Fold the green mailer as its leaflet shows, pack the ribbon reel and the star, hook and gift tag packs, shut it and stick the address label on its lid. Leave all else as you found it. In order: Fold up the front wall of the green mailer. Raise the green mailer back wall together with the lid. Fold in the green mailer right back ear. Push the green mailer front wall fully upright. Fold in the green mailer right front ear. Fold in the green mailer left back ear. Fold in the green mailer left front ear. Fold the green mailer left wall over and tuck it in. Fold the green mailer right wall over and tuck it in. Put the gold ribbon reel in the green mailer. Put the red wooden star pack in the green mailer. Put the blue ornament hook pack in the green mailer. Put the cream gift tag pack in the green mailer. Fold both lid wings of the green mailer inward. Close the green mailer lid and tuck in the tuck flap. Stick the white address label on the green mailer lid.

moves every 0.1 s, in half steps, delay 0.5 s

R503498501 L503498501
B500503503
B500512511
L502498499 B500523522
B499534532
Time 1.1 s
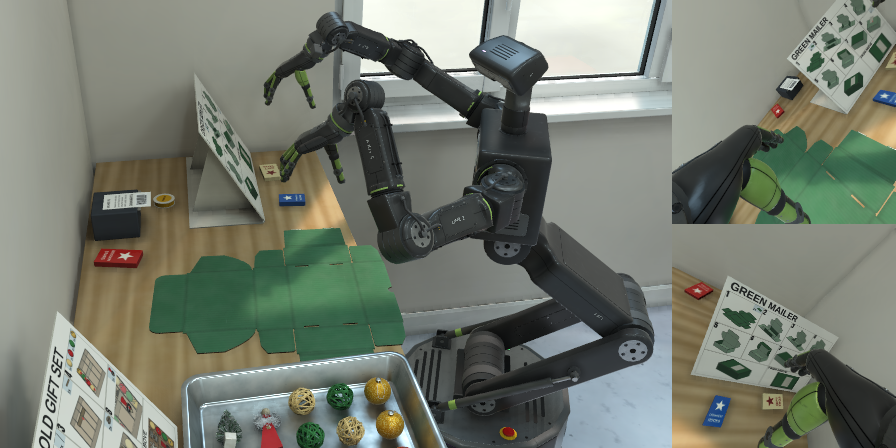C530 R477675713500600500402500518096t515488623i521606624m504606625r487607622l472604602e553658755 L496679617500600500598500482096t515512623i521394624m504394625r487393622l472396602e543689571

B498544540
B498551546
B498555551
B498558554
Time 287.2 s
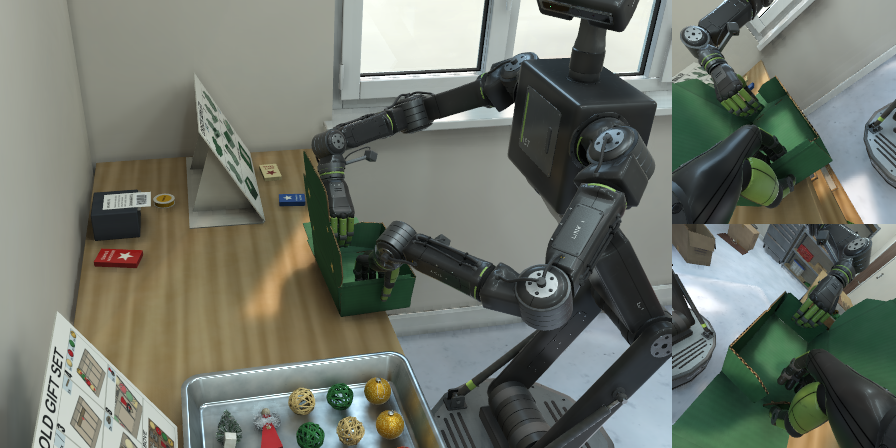C530 R512729637497600500526501403031t515523624i521569626m504570625r487570621l473572609e557680711 L534730583499600502526502404015t515466623i521436625m505435625r488436621l472437609e597680512

R527496509
R527496509499502503500
R522496504
R518496504
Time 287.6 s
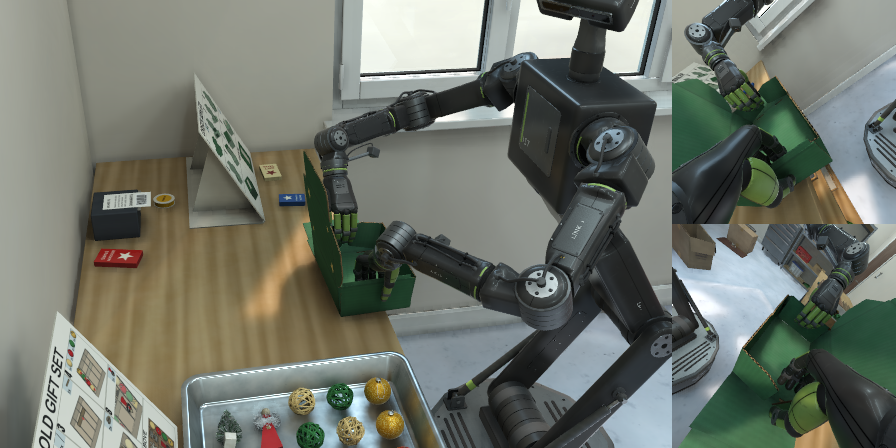C530 R515729640498600499525500403031t515523624i521569626m504570625r487570621l473572609e559679714 L534730583499600502526502404015t516466623i521436625m504435624r488436621l472437609e597680512

hold
hold
hold
hold
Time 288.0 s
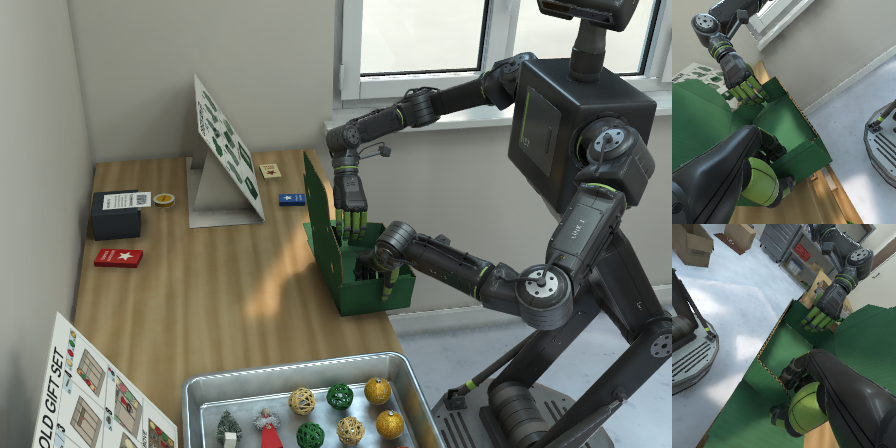C530 R520728642496600499523500403031t515523624i521569626m504570625r487570621l473572609e563679719 L534730583499600502526502404015t516466623i521436625m504435624r488436621l472437609e597680512

hold
R502498499
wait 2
R496498496
R487496493502498499500
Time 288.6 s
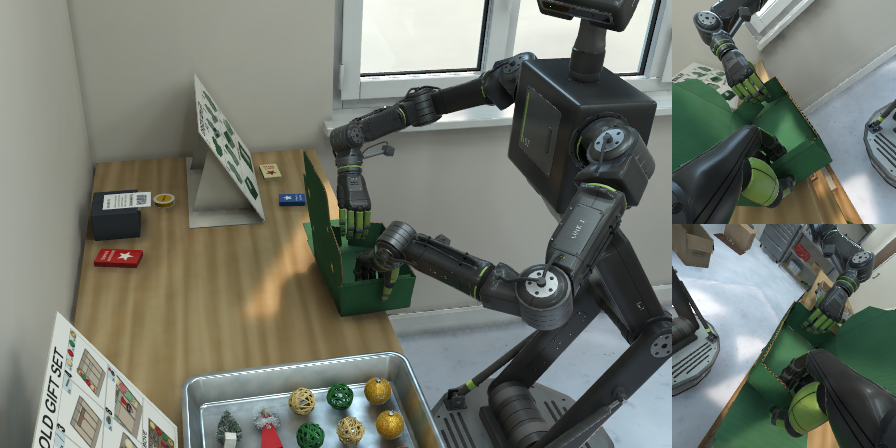C530 R522728642496600499523500403031t515523624i521569626m504570625r487570621l473572609e565679721 L534730583499600502526502404015t516466623i521436625m504435624r488436621l472437609e597680512

R480498492501498497500
R475498490500498496500
R474498488502496495500
R475496490503496496500
R475498490503496496500
R477500489501496497500
R482500491501498497500
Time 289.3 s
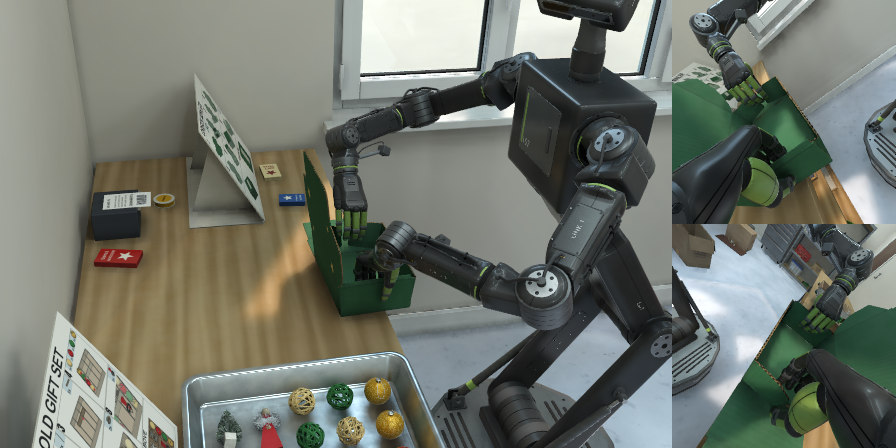C530 R519728641497600499524500403031t515523624i521569626m504570625r487570621l473572609e562679718 L534730583499600502526502404015t516466623i521436625m504435624r488436621l472437609e597680512

R486498494
hold
R500498500500498500500
hold
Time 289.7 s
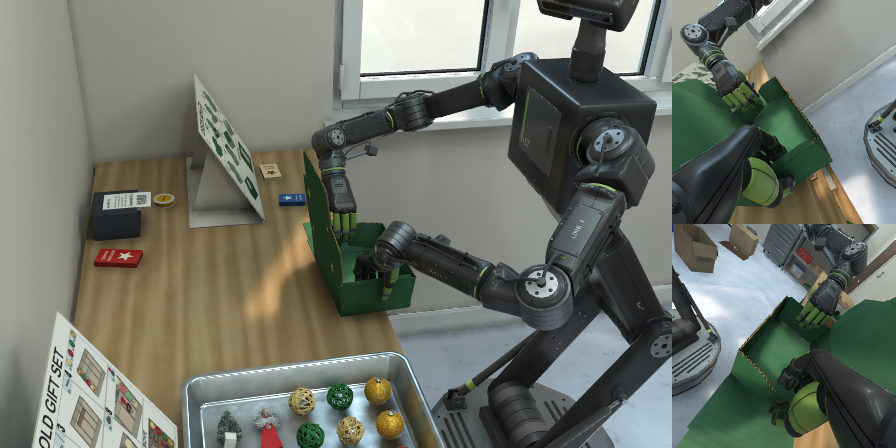C530 R514728639501600500526500403031t515523624i521569626m504570625r487570621l473572609e558679711 L534730583499600502526502404015t516466623i521436625m504436624r488436621l472437609e597680512

hold
Rt500504500i500494499m500496500r500495500l500495500
hold
Ri500494500m500496501l500495500
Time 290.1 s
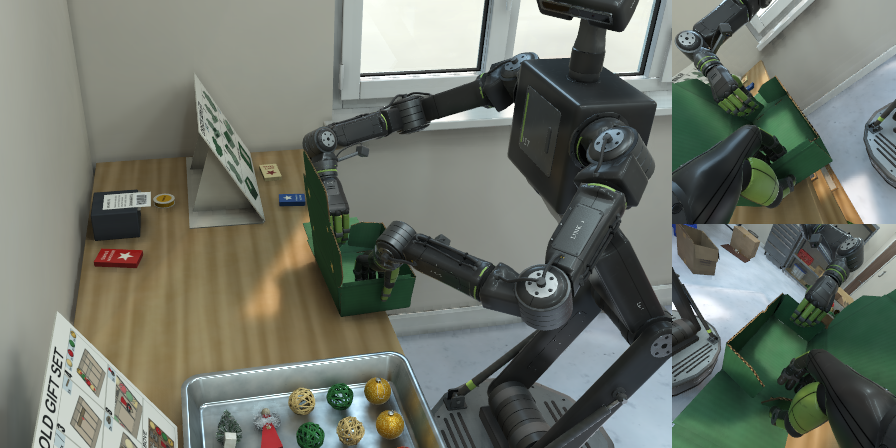C530 R510728637503600501527500404031t515523624i521569626m504570625r487570621l473572609e555679707 L534730583499600502526502404015t516466623i521436625m504436624r488436621l472437609e597680512

Rt499503500i500496500m500495500r500495500l500495500
Ri500496500m500495500r500495500l500495500
Rt500503501i500495500m500494500r500495500l500495500
Rt500503500i500496500m500495500r500495500l500495500 Lt503480493m500507497
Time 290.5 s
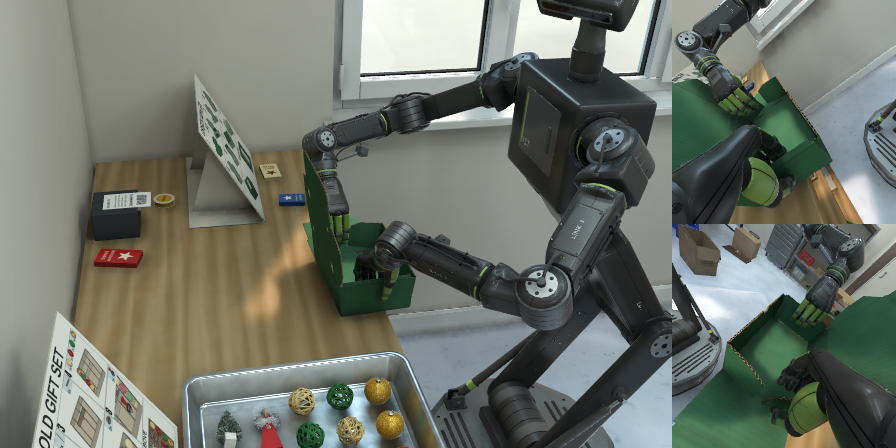C530 R510728637503600501528500404027t516525624i521567625m504568625r487568621l473570609e555679707 L534730583499600502526502404015t516466623i521436625m504436624r488436621l472437609e597680512

Rt500504500i500496500m500495500r500495500l500495500
Rt500505500i500495500m500494500r500495500l500494500
Ri500495500m500495500r500495500l500494500
Rt500505500i500495500m500495500r500495500l500495500
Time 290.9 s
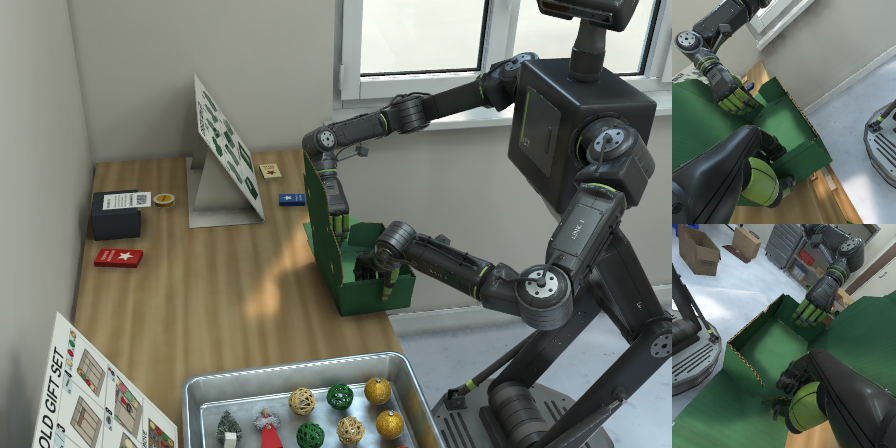C530 R510728638503600501528500404018t515529624i521561625m504562625r487562621l473563609e555679707 L534730583499600502526502404015t516466623i521436625m504436624r488436621l472437609e597680512

Rt500505500i500496500m500496500r500496500l500499500
Rt501512496i499495498m500497498r501498499l500498499
Rt503524489i499489494m500495496r501496498l501497499
Rt504533483i498485491m500492494r501494497
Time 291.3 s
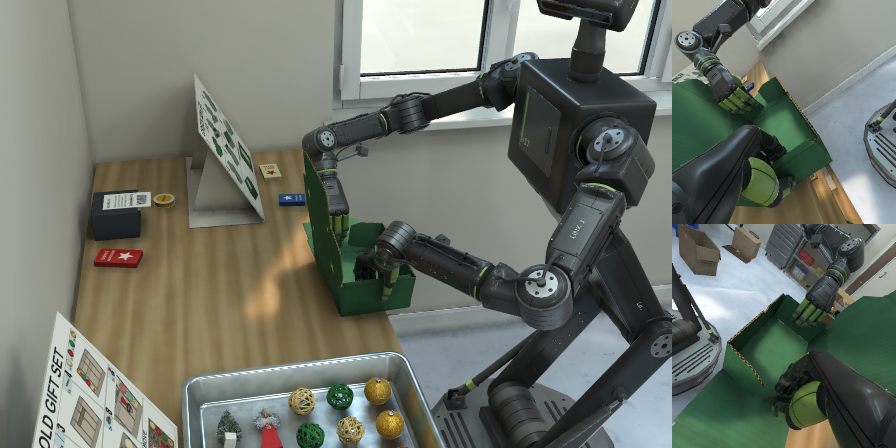C530 R510728638503600501528500404008t515533624i521555625m504555626r487556622l472557609e555679707 L534730583499600502526502404015t516466623i521436625m504436624r488436620l472437609e597680512

Rt504530485m501491495
Ri497484492m501490495l501497499 Lt503478492i500517494m500509497l500502500
Rt503530485i495485493
hold
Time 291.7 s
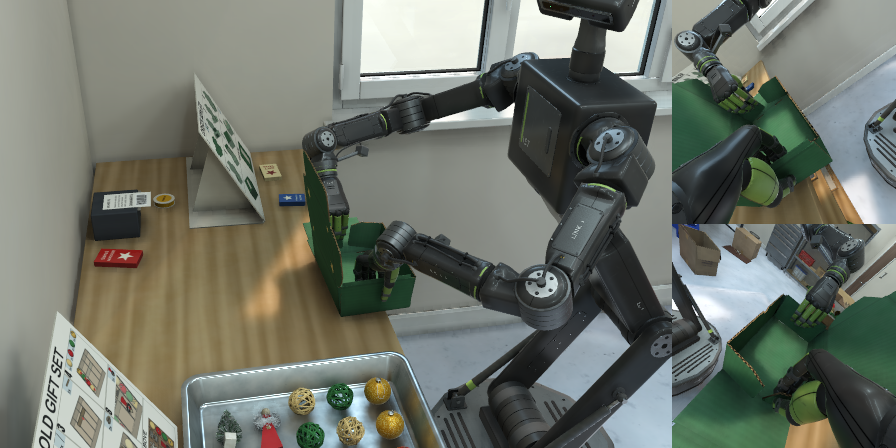C530 R510728637503600501528500404000t515536624i521550625m504552625r487554622l472555609e555679707 L534730583499600502526502404015t516466623i521436625m504436624r488436620l472437609e597680512

hold
R501498502501502502500
R502500504499502507500
R504502504498502510500
R507502505496502511500
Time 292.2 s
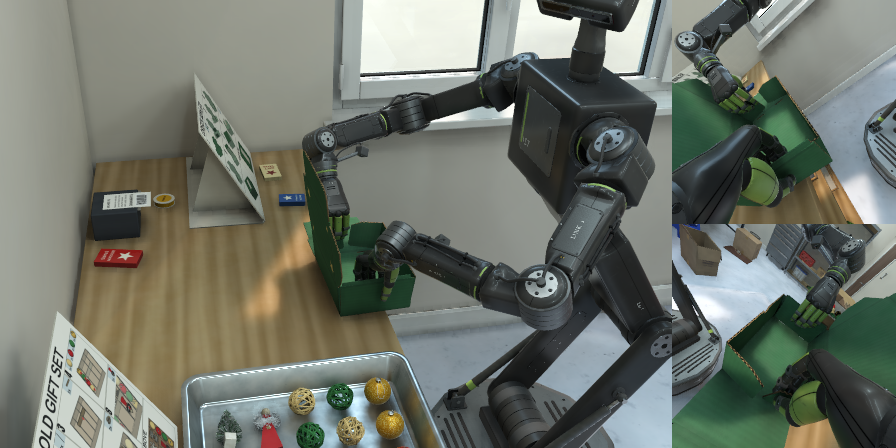C530 R510728637503600501529500404000t516538623i523550624m504552625r487553621l473554609e555679707 L534730583499600502526502404015t516466623i521437625m504436625r488436620l472438609e597680512

R505502506497502508500
hold
hold
hold
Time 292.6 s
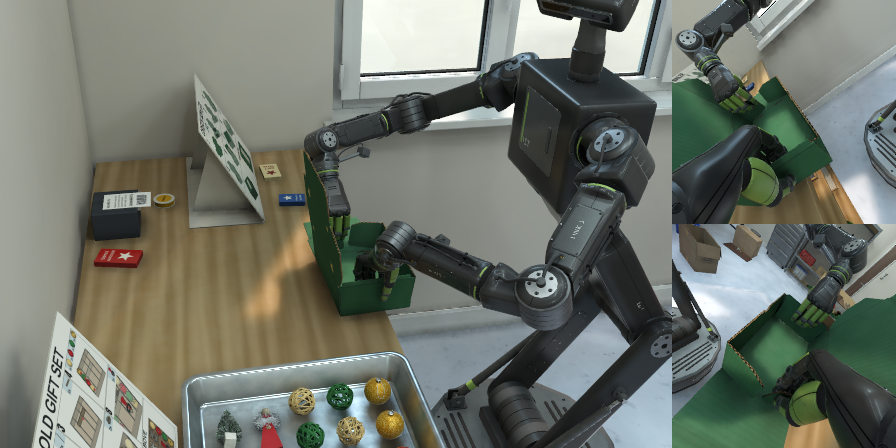C530 R510728637500600500529500404000t516538623i523550624m504552625r487553622l472554609e556679708 L534730583499600502526502404015t516466623i522437625m504436625r488436620l472439609e597680512

L504496494504502500500t502489497i499508498m500505499r500501500
L505488493510502502500t500501500i500501500m500501500r500501500
L504482491520500504500t500503500i500498500m500498500r500498500l500498500
R501498502 L507482492528500506500t500504500i500497499m500497499r500496500l500496500
Ri496484491r501494497 L506484490529500508500t500511500i500492499m500491499r500493500l501490500
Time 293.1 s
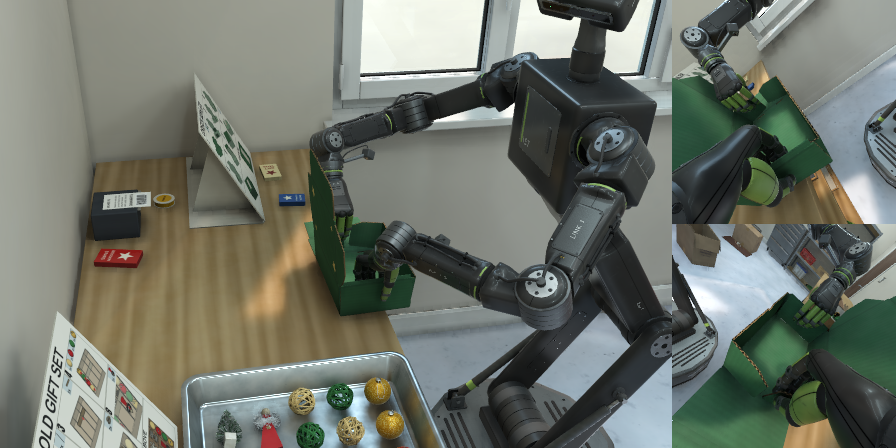C530 R511729638496600499529500404000t516538623i523550624m504552625r487553622l472554609e558680710 L534730583499600502526502404015t516466623i522437625m504436625r488436620l472439609e597680512

L504484491529498508500t500511501i500490500m500491500r500491500l500487500
L503486492529498508500t500509501i500491500m501492500r500491500l500489500
L503488492530500507500i499494501r500493500
L504490494530500507500r500498500l500499500
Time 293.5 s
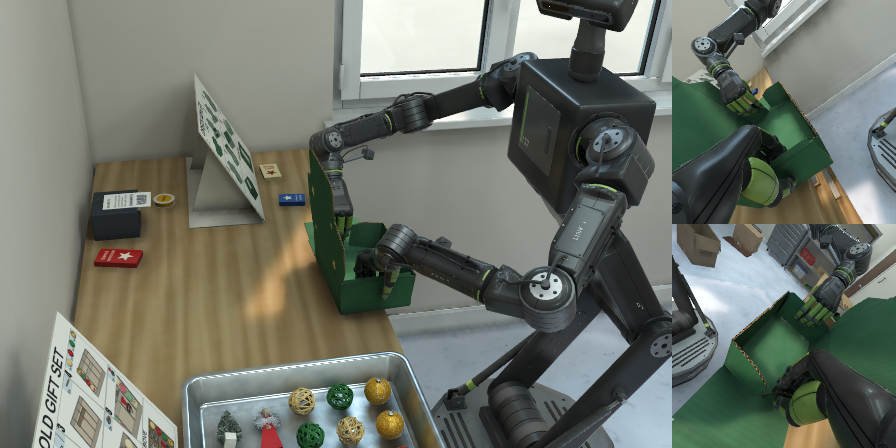C530 R511729638496600499529500404000t516538623i523549624m504552625r487553622l472554609e558680711 L534728582498600510525510404019t515468623i521434625m504434626r488435621l472438609e599681511

L504490494529500508500t500501500i500501500r500502500e522520504
L504492494529500508500i500505500m500501500r500504500
L504492494529500508500m500502500
L504492496531500509500t500497500i500501500m500500499r500503500l500502500
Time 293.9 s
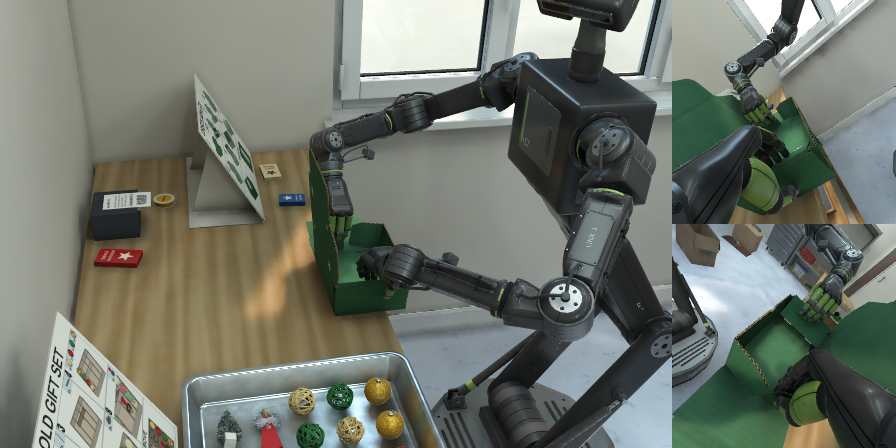C530 R511729638496600499528501404000t515538623i521550624m504551625r487552621l472553609e558680711 L534725581492595531524532408040t515478624i521424625m504423625r488425621l472425609e607684508

Rt503529486m501492496r501498499 L503492496530500510500t500492499i500502500m500501500
L503494496529500508500t500491499m500501500r500502500
L504496498528500506500l500501500
L504496498523500506500t500494499i500503499m500503500r500502500l500502500
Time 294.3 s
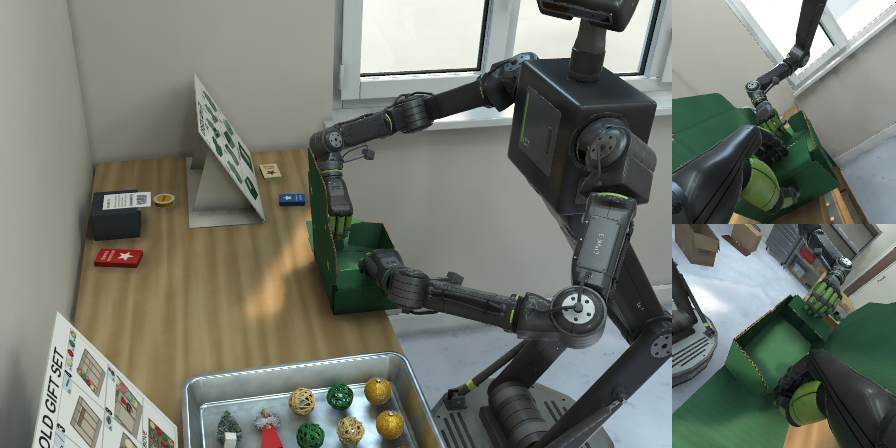C530 R511729638496600499528501404000t516539623i521550624m504551624r488551621l473552609e558680711 L534723580487585551522553418043t515480624i521423625m504422625r488424621l472423609e612689509

L502496499516500505500r500503500l500503500
Li500503500
Ri498482491r499500500 L501498502503500501500t500496500m500502500
Lt500497500l500501500
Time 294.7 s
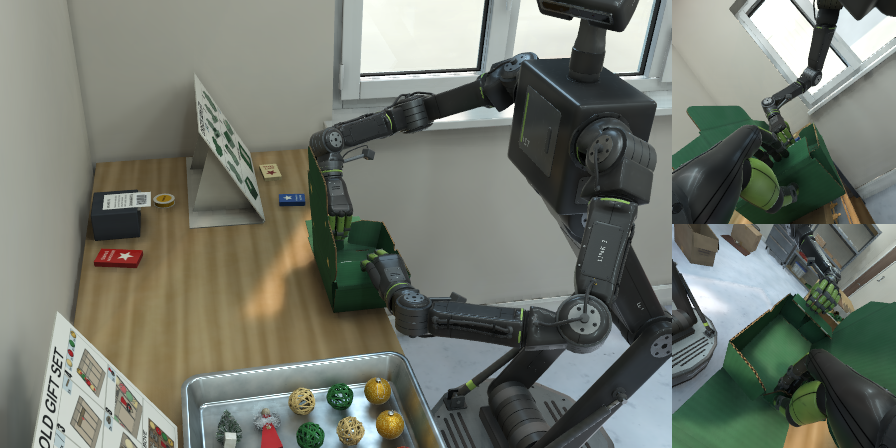C530 R510729638496600499528500404000t516539623i521551624m505550624r488550620l473551609e558680711 L534721580482571568518571432037t515476624i521425626m504423625r488427621l472425609e616696514

Lt500498500r500501500l500502500
Lm500501500r500502500l500503500
Rt502529486m500493496r501499500 Lt500496499i500503499m500502500r500503500
L500498500500502500500t500495499
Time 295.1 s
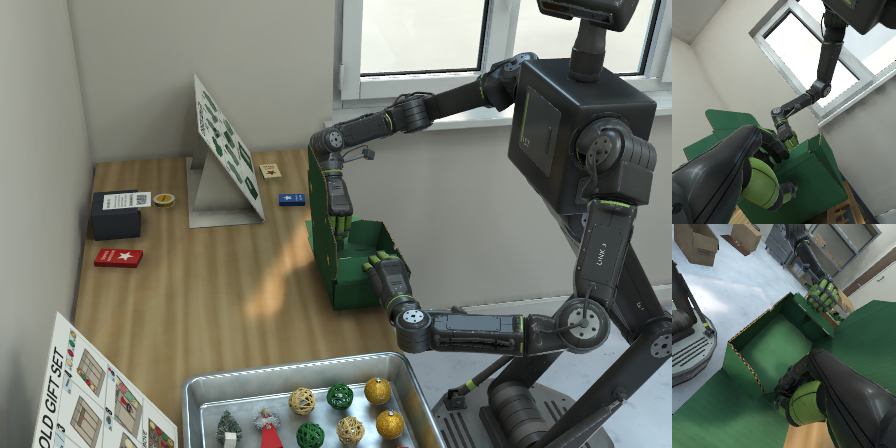C530 R511729638496600499528500404000t516539623i521551624m505550624r489550620l473551609e558680711 L534720580479561577515580441031t516473623i521428625m504426625r488430621l472428609e617699517

hold
L497500499500502500500
L497502499499502498500m500501500
L497502499499502498500i500502500
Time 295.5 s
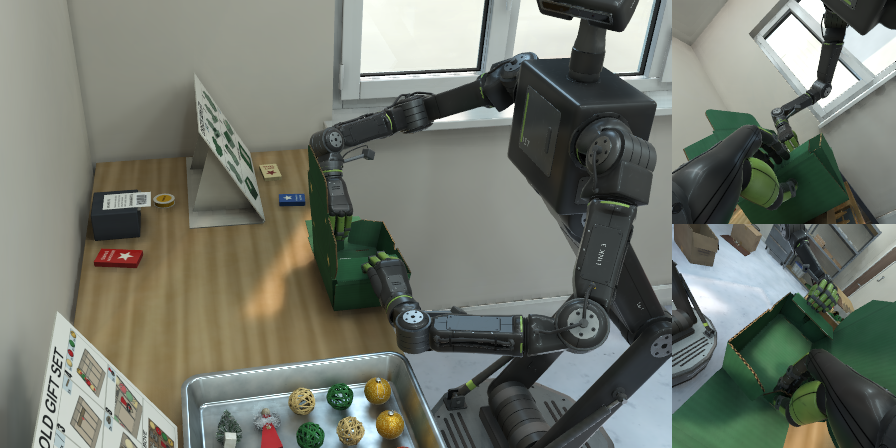C530 R511729638496600499528500404000t516539623i522551625m505550624r487550620l473551609e558680711 L534720580479560577515580442029t516472624i521429625m504427625r488432621l472430609e617699517

L497502499500502500500l500501500
Rr500498499 L497502499t500497499
L497500499500502500500t500496499m500501500r500501500
L499498498
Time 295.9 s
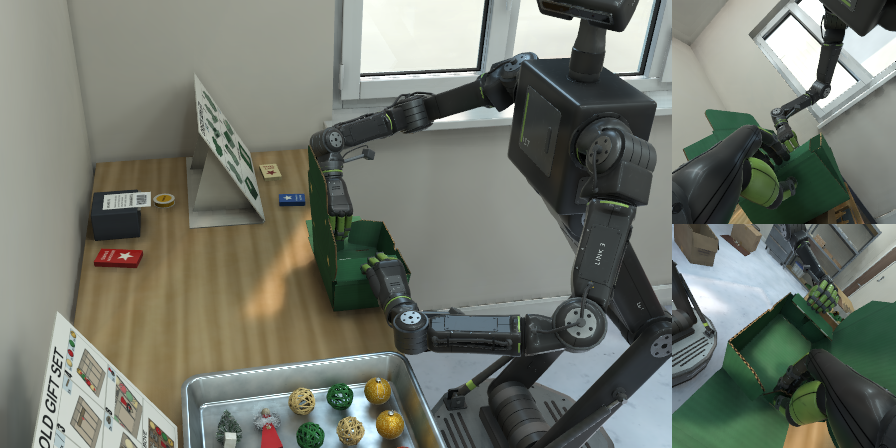C530 R511729638496600499528500404000t516539623i522551625m505550624r488550620l473551609e558680711 L534720580480560577515580442025t516470623i521431625m504429625r488433621l472431609e616699518

hold
Li500502500l500501500
hold
hold
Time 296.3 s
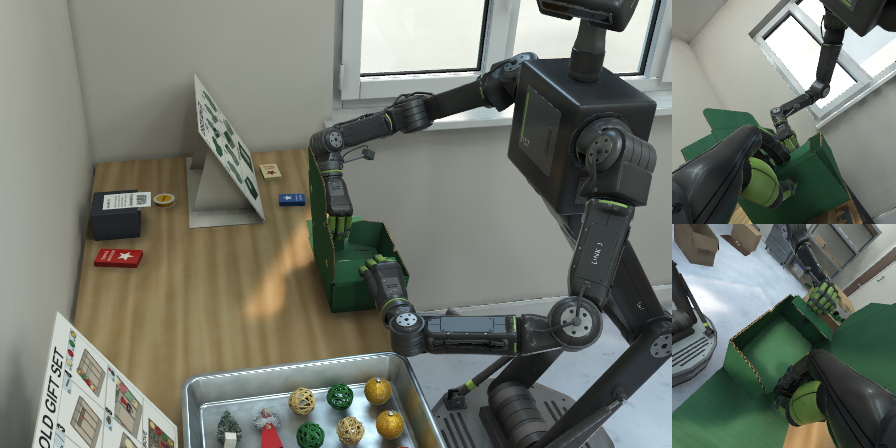C530 R511729638496600499528500404000t516539623i522551625m505550624r488550620l473551609e558680711 L533721579482560578515580441024t516469623i521432625m504430625r488433621l472432609e614699518

Lr500501500
L503500501m500501500
L503502501t500497500
Rt501528486r500498499 L502502504i500502500
L501500506l500501500
L501502506t500497499i500503499m500501500r500501500e495496498
L501500506i500504499r500502500l500502500
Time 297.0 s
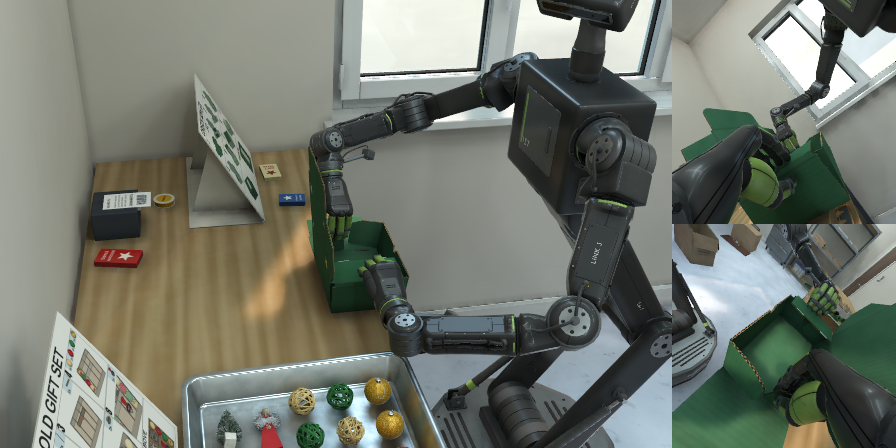C530 R511729638496600499528500404000t516539623i522551625m505550624r488549620l473551609e558680711 L533721579483560578514580441022t516468623i521433625m504431625r488435621l472433609e614699519

L500500504t500498500r500501500
hold
L502500504
Rt501528487m499494497r501497498 Lm500501500
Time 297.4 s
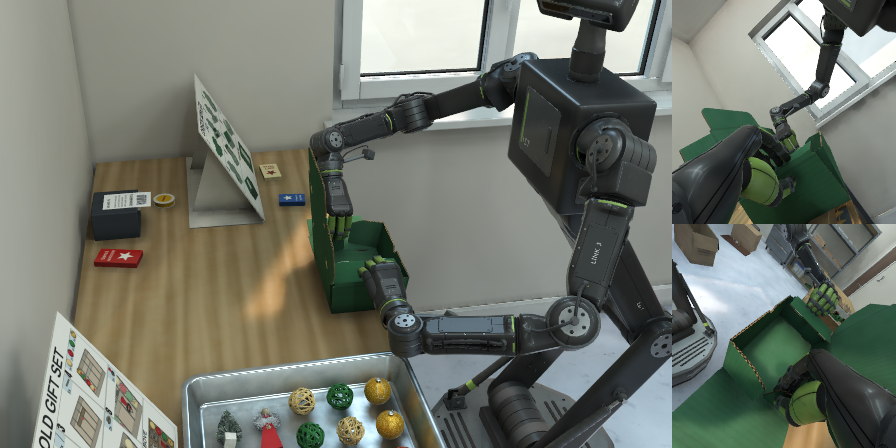C530 R511729638496600499528500404000t516539623i522551625m505550624r488549620l473551609e558680711 L533722579482560578514580441020t516467623i521432625m504431625r488435621l472433609e614699519

Lt500498500
hold
Lm500501500r500502500
Lt500498499i500504499l500501500
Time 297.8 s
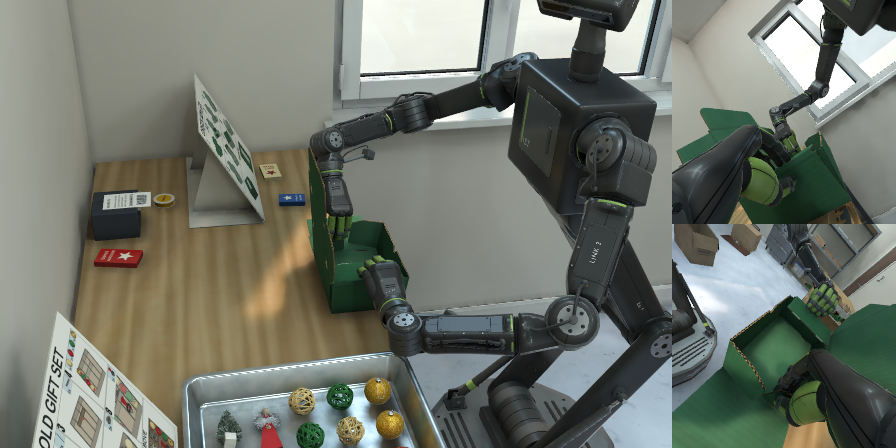C530 R511729638496600499528500404000t516539623i522551625m505550624r488549620l473551609e558680711 L533722580483560578514580441018t516466623i521433625m504432625r488435622l472435609e613699518

Lm500502499
Lr500503499
Lm500502500
hold
Lt500497500
